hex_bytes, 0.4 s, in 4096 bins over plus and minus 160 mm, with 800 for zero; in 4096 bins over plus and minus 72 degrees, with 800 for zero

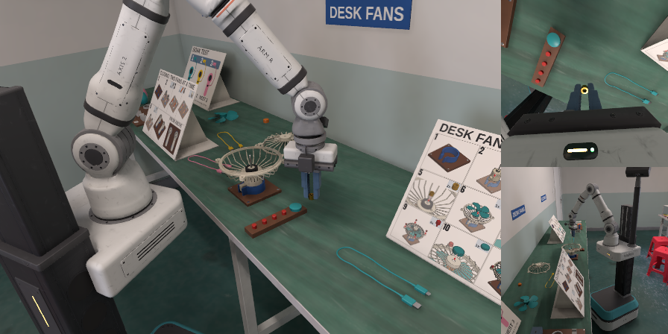R 95 468 736, 0 100 -1, 92 0 -38, 12. Base. Camera 603, -5 46 88, 99 11 0

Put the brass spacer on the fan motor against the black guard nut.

AE641A76C800800800FF0800800800
